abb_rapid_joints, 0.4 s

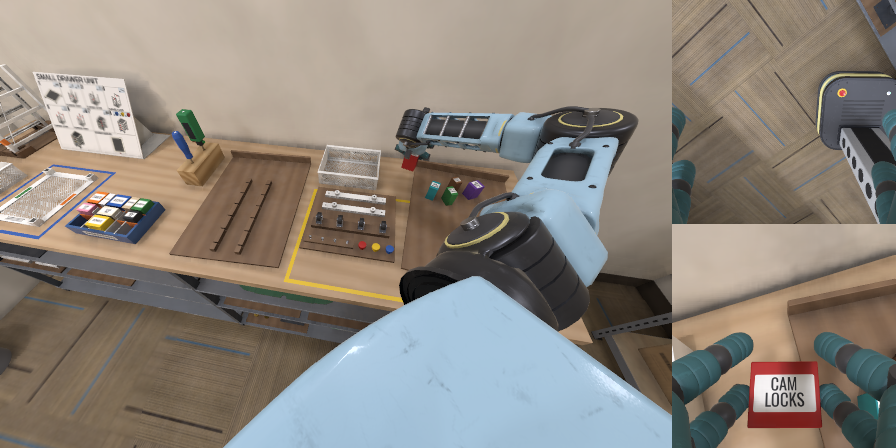R joints 31 94 -51 93 -137 63 2, 426 -689 946, 23 -67 -70, -95 -32 0, 35, tips 19 -26 131, 19 25 131, -19 29 132, -19 -28 132. L joints 2 104 18 105 -70 105 -70, 377 425 1142, 0 0 -100, 0 -100 0, 112, tips 19 66 131, 19 -66 131, -19 -66 131, -19 66 131. Torso joints 707. Base. Head -41 53. Camera 108 -50 1399, 45 -40 -80, -66 -75 0
T_ROB_R: MoveAbsJ [31.0,93.9,-50.6,92.9,-136.7,62.9,1.7], vmax, fine, tool0;
T_ROB_R: g_MoveTo 34.8;
T_ROB_R: Set_thumb [18.8,-25.5,130.9];
T_ROB_R: Set_index [18.6,25.4,130.9];
T_ROB_R: Set_middle [-18.6,28.7,131.7];
T_ROB_R: Set_ring [-18.6,-28.2,131.7];
T_ROB_L: MoveAbsJ [2.4,104.5,18.2,105.1,-70.0,105.5,-70.2], vmax, fine, tool0;
T_ROB_L: g_MoveTo 111.7;
T_ROB_L: Set_thumb [18.6,66.1,131.1];
T_ROB_L: Set_index [18.6,-66.1,131.0];
T_ROB_L: Set_middle [-18.6,-66.1,131.0];
T_ROB_L: Set_ring [-18.6,66.1,131.0];
Set_torso [706.8];
Set_base [0.0,0.0,0.0];
Set_head [-41.5,52.8];

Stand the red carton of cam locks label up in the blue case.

T_ROB_R: MoveAbsJ [32.5,85.9,-47.3,111.0,-144.7,80.9,8.5], vmax, fine, tool0;
T_ROB_R: g_MoveTo 35.2;
T_ROB_R: Set_thumb [18.8,-25.7,131.0];
T_ROB_R: Set_index [18.6,26.1,130.4];
T_ROB_R: Set_middle [-18.6,17.7,128.7];
T_ROB_R: Set_ring [-18.6,-18.2,128.7];
T_ROB_L: MoveAbsJ [2.5,104.3,18.2,105.1,-70.0,105.6,-70.2], vmax, fine, tool0;
Set_base [0.0,0.1,0.0];
Set_head [-41.3,52.7];
